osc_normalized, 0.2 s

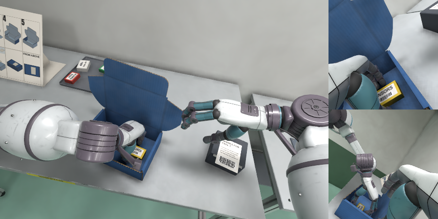R 768 -205 210, -12 52 -85, -19 83 53, 66, tips 21 15 153, 30 101 154, 6 101 154. L 711 -25 25, 2 0 -100, -99 -11 -2, 57, tips 22 -19 153, 30 -97 155, 5 -96 154. Base. Camera 454 -207 599, 63 23 -74, 46 -88 13

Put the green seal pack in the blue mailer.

[0.000, 0.000, 0.000, 0.000, 0.000, 0.000, -0.11, 0.000, 0.000, 0.000, 0.000, 0.000, 0.000, 0.000, 0.000, 0.000, -0.006, -0.007, 0.069, 0.000, 0.000, 0.000, 0.05, 0.000, 0.000, 0.000, 0.000, 0.000, 0.000, 0.000, 0.000, 0.000, 0.000, 0.000, 0.000]
